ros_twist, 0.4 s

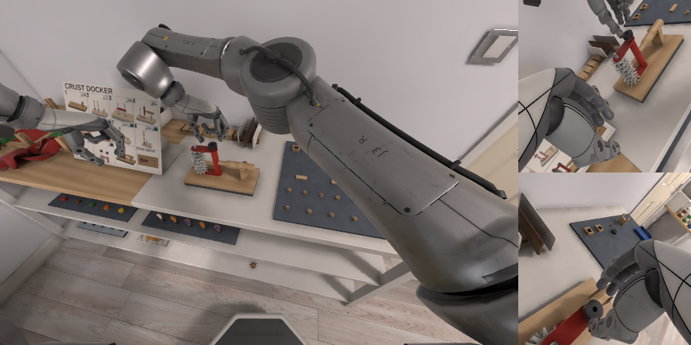R 621 157 191, 0 0 -100, 23 -97 0, 40, tips 14 22 134, 26 79 135, 7 79 136, -11 43 71. L 511 407 203, 0 0 -100, -78 62 0, 30, tips 15 -28 135, 26 -74 136, 7 -74 135, -11 -44 71. Base. Head 0 46. Camera 136 4 530, 70 0 -72, 0 -100 0

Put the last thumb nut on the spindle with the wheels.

right_twist: {linear: {x: 0.025, y: -0.111, z: 0.038}, angular: {x: -0.01, y: 0.00, z: 0.42}}
right_gripper: {position: 0.041}
right_thumb: {thumb_x: 0.000, thumb_y: 0.000, thumb_z: 0.000}
right_index: {index_x: 0.000, index_y: 0.000, index_z: 0.000}
right_middle: {middle_x: 0.000, middle_y: 0.000, middle_z: 0.000}
right_ring: {ring_x: 0.000, ring_y: 0.000, ring_z: 0.000}
left_twist: {linear: {x: 0.000, y: 0.000, z: 0.000}, angular: {x: 0.00, y: 0.00, z: 0.00}}
left_gripper: {position: 0.030}
left_thumb: {thumb_x: 0.000, thumb_y: 0.000, thumb_z: 0.000}
left_index: {index_x: 0.000, index_y: 0.000, index_z: 0.000}
left_middle: {middle_x: 0.000, middle_y: 0.000, middle_z: 0.000}
left_ring: {ring_x: 0.000, ring_y: 0.000, ring_z: 0.000}
cmd_vel: {linear: {x: 0.000, y: 0.000}, angular: {z: 0.000}}
head: {pan: 0.00, tilt: 0.00}
